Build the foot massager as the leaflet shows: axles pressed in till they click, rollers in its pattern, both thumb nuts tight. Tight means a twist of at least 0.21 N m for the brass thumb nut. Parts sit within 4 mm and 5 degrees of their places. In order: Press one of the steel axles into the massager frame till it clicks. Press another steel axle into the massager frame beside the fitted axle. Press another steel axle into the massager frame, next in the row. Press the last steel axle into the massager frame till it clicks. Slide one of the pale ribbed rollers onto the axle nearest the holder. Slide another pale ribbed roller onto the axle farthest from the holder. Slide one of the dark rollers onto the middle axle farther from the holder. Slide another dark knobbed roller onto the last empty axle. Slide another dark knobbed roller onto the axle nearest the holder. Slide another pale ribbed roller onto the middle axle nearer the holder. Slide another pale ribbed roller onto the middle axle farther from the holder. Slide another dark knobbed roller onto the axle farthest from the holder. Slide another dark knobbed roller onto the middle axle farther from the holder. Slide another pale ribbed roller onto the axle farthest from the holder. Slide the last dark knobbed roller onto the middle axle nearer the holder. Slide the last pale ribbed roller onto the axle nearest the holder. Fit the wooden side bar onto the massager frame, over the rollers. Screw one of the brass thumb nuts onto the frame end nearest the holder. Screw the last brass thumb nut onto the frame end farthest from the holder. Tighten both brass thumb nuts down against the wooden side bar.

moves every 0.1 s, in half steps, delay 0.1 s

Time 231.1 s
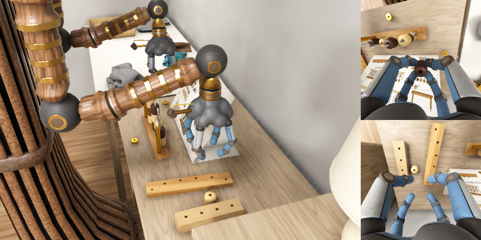C534 R516656442500600500550500587058t500461678i539500679m500539678r460500678e417616432 L478660565503599485419511557031t500525678i525501678m499474678r474499678e376614562

L487490395498492501500
L488492394497492499500
L489494396497490499500
L492496401498492501500
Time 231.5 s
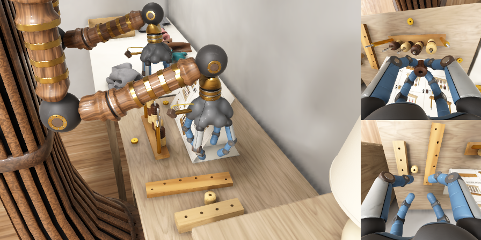C534 R517656442500600500550500587058t500461678i539500679m500539678r460500678e417616432 L475658542504599484415512551031t500525678i525501678m499474678r474499678e372614562

L494498407498494501500i484498492r517503491
L496500429497496499500
L499502453
L499506478
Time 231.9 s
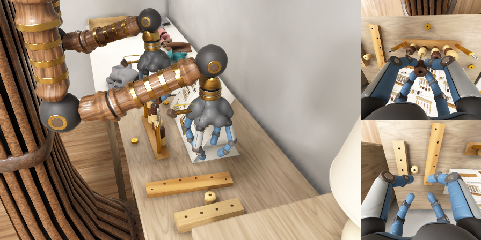C534 R517656442500600500550500587058t500461678i539500679m500539678r460500678e417616432 L475658524505599484413512547031t500525678i525501678m499474678r474500678e373614561

L498508492
L497506499
L498504501
hold
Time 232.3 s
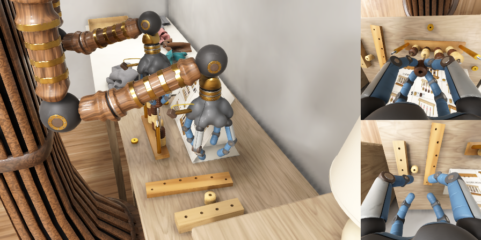C534 R517656442500600500550500587058t500461678i539500679m500539678r460500678e417616432 L475659522505599484413512548031t500525678i525501678m499474678r474500678e374614561

hold
hold
L497506502509500504500
L496512500517500506500
L497512499514500504500
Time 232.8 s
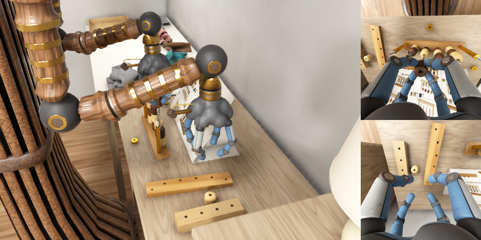C534 R516656442500600500550500587058t500461678i539500679m500539678r460500678e417616432 L474660522503599486413510548031t500525678i525501678m499474678r474500678e375614560

L497510499
L497510499
L496516500
L498534501i484497492m503517491
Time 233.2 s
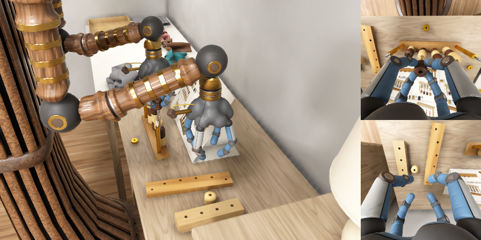C534 R517656442500600500550500587058t500461678i539500679m500539678r460500678e417616432 L474664522502600492413505548031t500525678i525501678m499474678r474500678e376615560

L498550501
L497556499
L497550502
L497528502
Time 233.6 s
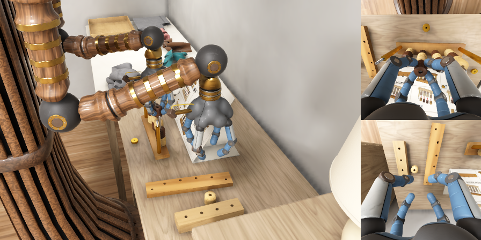C534 R517656442500600500550500587058t500461678i539500679m500539678r460500678e417616432 L474675522501600492413505548031t500525678i525500678m500474678r474500678e375614560

hold
hold
hold
R497502499498506501500t500502500i497500500m500498500r502500500 L498500501t500491496i488498495m502513494r513502494
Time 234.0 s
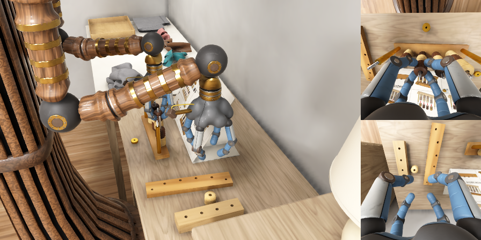C534 R517656442500600500550500587058t500461678i539500679m500539678r460500678e417616432 L474677522502600492413505548031t500525678i525500678m500474678r475500678e374614560

R499508498497514499500t500504500i495500500m500496500r504500500 L498502501t500497498i496499498m501505498r504501498
R499514498497522499500 L498500501t500501500i501500500m500499500r499500500
R498518497496530497500t500504500i495500500m500496500r504500500 L498496501t500501500m500499500r499500500
R500518496496534497500t500504500m500496500r504500500 Lt500502500i501500500m500499500r498500500
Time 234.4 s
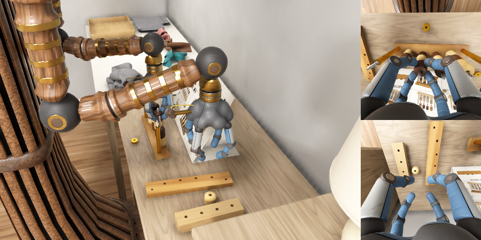C534 R517658442500600499558501581052t500464678i535500679m500536678r463500678e417616432 L474677522502600492413505548033t500526679i526500679m500473679r473499679e374614560

R500520496496534497500t500499500i499500500m499500500r501500500 L497492499t500502500i502500500m500498500r498500500
R502520495495534496500t500503499i494500498m500495498r505500498 L498478501t500506500i506500500m500495500r494501500
R500520496495536496500t500501500i499500500m500499500r501500500 L498464505t500511500i511500500m500489500r489501500
R500520496495536496500t500503499i496500498m500496499r504500499 L497454520e506500506
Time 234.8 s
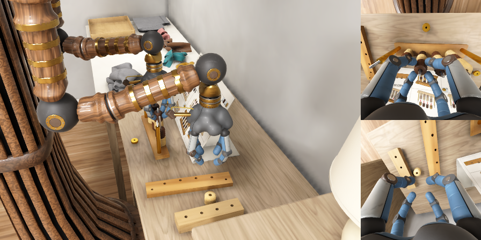C534 R517663441501600495578502563047t500466678i532500679m500533678r467500678e415616432 L474675522502600492413505548039t500529679i529501679m500470679r471499679e374614560

R500520496495534496500t500506498i491500496m500491497r509500497 L498450538t500506500
R500520496497534495500t500510496i484500493m500485494r515500494 L500456562503502501500
R500520496497534495500t500508497i488500495m500488495r512500495 L502464581
R498522497497534495500t500495503i510500504m500508504r492500504 L501474591503500501500
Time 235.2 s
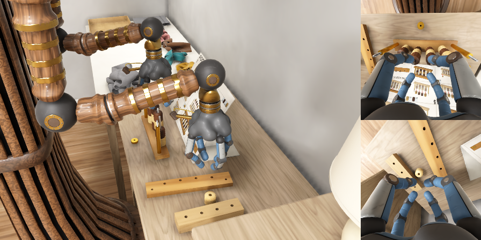C534 R518668439502600492592501539031t500473676i522500675m500523675r476500675e414616433 L474665531502600493413505549058t500539679i539501679m500461679r461500679e374614562

R498520497497534495500 L501482596504500503500
R499520494497534495500 L501488596505500502500
R501520493496536493500 L501490596
R500520496496536493500 L499490597504500500500
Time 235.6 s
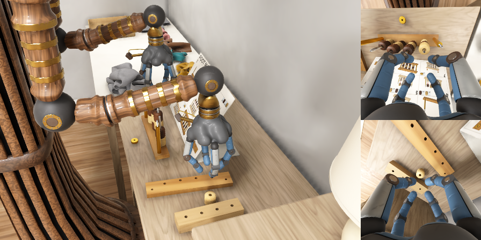C534 R518673438503599488599498513041t500469679i530500678m500530678r470500679e413616433 L475660552501600495413503549059t500539679i539501679m500461679r461500679e373614562

R500520496496534493500m500501500 L499490597505500502500
R500522496496534493500 L501490596505500502500
R500522496498534492500 L501490596
R501520493498534492500 L501490591504500500500
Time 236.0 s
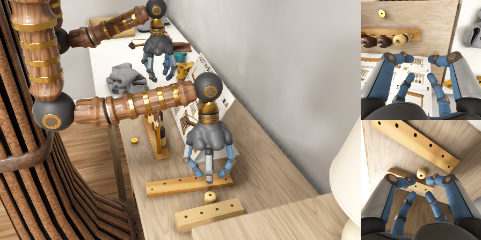C534 R519679437504599484598493482044t500468679i532500678m500531679r468500679e412615433 L476658576500600497413502550059t500539679i539501679m500461679r461500679e377615561

R501522493498534492500 L499490583505500502500
R500528496498532492500 L500492564
R500534496499528494500 L500494541504500500500
R500536496498516497500 L499496519
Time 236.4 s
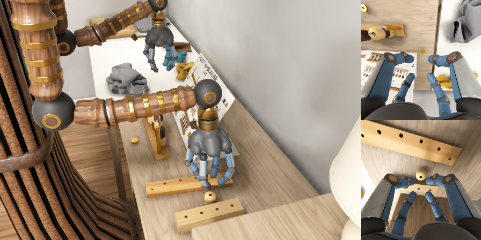C534 R519684436505598481591488461044t500468679i532500678m500532679r468500679e412615434 L476656592500600498413501550059t500539679i539501679m500461679r461500679e382615559

R499536498499506498500 L498498505
R497522499501502497500
R497508499
R497502499
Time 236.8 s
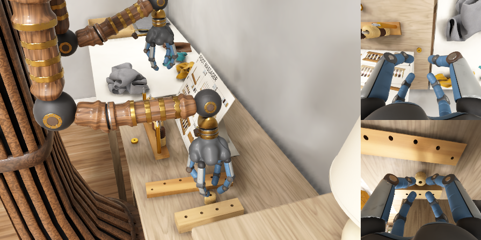C534 R519691435505598480587486453044t500468679i532500678m500532679r468500679e412615434 L476656595500600500413500550059t500539679i539501679m500461679r461500679e383615559

hold
hold
hold
R499500498
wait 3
R497518499
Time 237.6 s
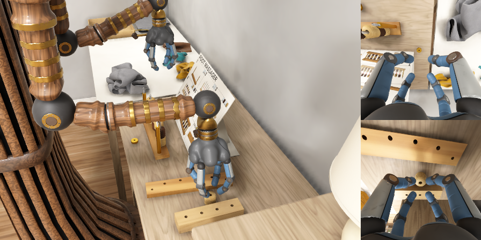C534 R519691435506598480587485454044t500468679i532500678m500532679r468500679e412615434 L476656595500600500413500550059t500539679i539501679m500461679r461500679e382615559

R496538497500502500500
R498540497
R499530498
R497516499
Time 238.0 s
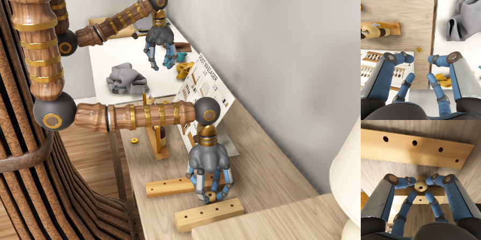C534 R519698435505598480587486453044t500468679i532500678m500532679r468500679e413616434 L476656595500600500413500550059t500539679i539501679m500461679r461500679e382615559

hold
hold
hold
Rt500503500i498500500m500497500r503500500
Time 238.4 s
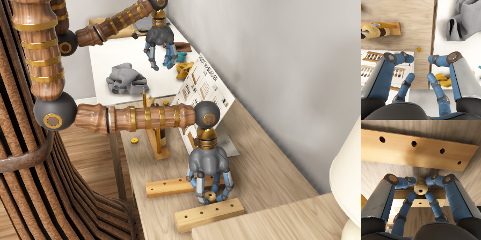C534 R519700435506598480587485453044t500468679i532500678m500532679r468500679e413616434 L476656595500600500413500550059t500539679i539501679m500461679r461500679e382615559

Rt500505500i496500500m500495500r505500500
Rt500505500m500495500r505500500
Rt500505500i496500500m500495500r505500500
Rt500501500i496500501m500499500r506500500
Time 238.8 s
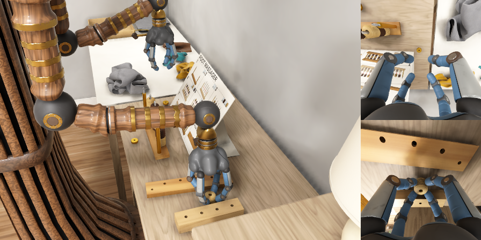C534 R519700435506598480587485453036t500473679i528500678m500528679r472500679e413616434 L476656595500600500413500550059t500539679i539501679m500461679r461500679e382615559

Ri496500500r501500499
Rt500504499i497500499m500495498r505500498
Rt500509496i491500495m500488494r511500494
Rt500511495i488500493m500485493r515500493
hold
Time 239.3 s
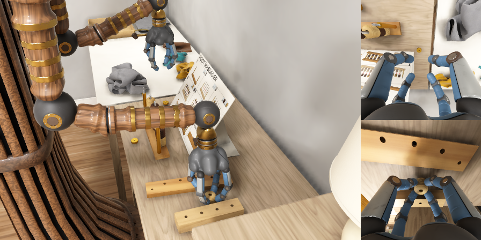C534 R519700435506598480587485453033t500474679i526500679m500527679r474500679e413616434 L476656595500600500413500550059t500539679i539501679m500461679r461500679e382615559

hold
R497478499i489501495r513499494
R497454502500498500500
R490432515500492500500
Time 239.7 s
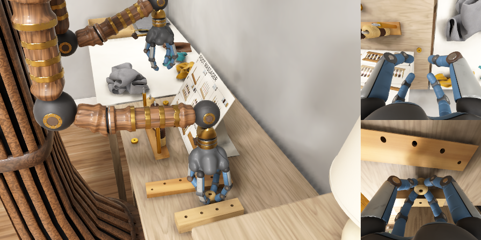C534 R519698435506598480587485453032t500475679i526499678m500526679r474500679e413615434 L476656595500600500413500550059t500539679i539501679m500461679r461500679e382615559

R482418529501484502500t500510495i487501494m500485494r515499493
R472418543502476503500t500512494i485501492m500483492r517499492
R465428556502468503500t500513493i484501491m500482491r518499491
R460440564502464503500e474496503
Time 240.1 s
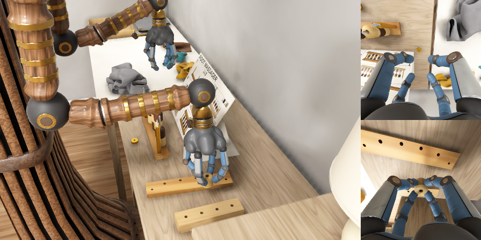C534 R514680443508598482593487466032t500475679i526500678m500526679r475500679e406615433 L476656595500600500413500550059t500539679i539501679m500461679r461500679e382615559

R459452566502464503500i484501492
R459462566504464503500
R458468567504464503500
R459472566501464502500
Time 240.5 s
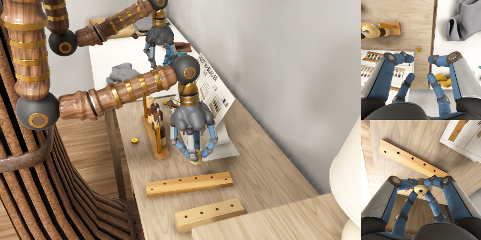C534 R507671456510599486599488490031t500475679i526500678m500526679r475500679e401614433 L476656595500600500413500550059t500539679i539501679m500461679r461500679e383615559

R458476565501464502500
R458478565503464501500
R459478566502464499500
R459480566502464499500
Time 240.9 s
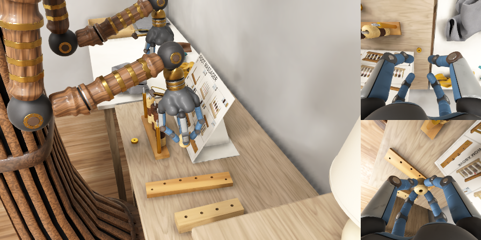C534 R498665471513599490598489517031t500475679i526500678m500526679r475500679e398613430 L476656595500600500413500550059t500539679i539501679m500461679r461500679e383615559

R458480565502464499500
R460480564502464499500
R458480565500464500500
R458480565499464498500
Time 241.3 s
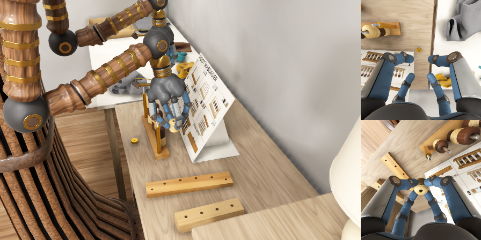C534 R489660486516599495589487544031t500475679i526500678m500526679r475500679e397613428 L476656595500600500413500550059t500539679i539501679m500461679r461500679e383615559

R460482564501464497500
R461484561501464497500
R463486557501466497500
R471494546501474497500
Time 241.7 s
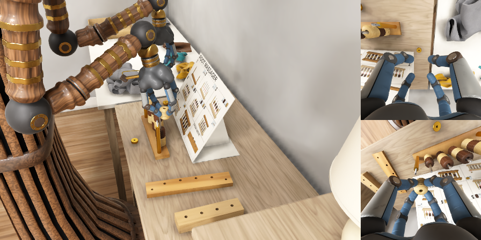C534 R481657501519598499573486567031t500475679i526500678m500526679r475500679e399613427 L476656595500600500413500550059t500539679i539501679m500461679r461500679e383615559

R480500530501484497500t500510495i487501494m500484493r515498493
R489506513500492500500t500509496i488501495m500486494r514498494
R495510503i489501495m500487494r513498494
R499508498
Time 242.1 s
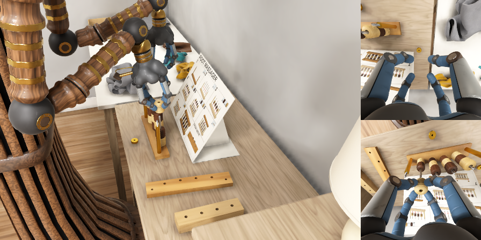C534 R476657508521598501563486577032t500475679i526500678m500526679r475500679e400614427 L476656595500600500413500550059t500539679i539501679m500461679r461500679e383615559

Rr513499494
R498500497
hold
hold
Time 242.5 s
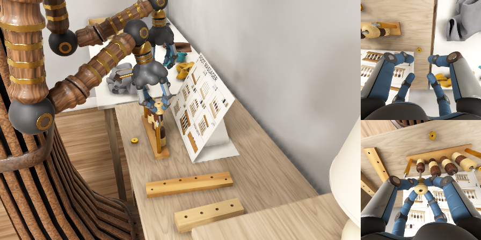C534 R476658508520598501563486577032t500475679i526500678m500526679r474500679e400614427 L476656595500600500413500550059t500539679i539501679m500461679r461500679e383615559

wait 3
R499498498
hold
hold
R498510497
R494520494
R495522496
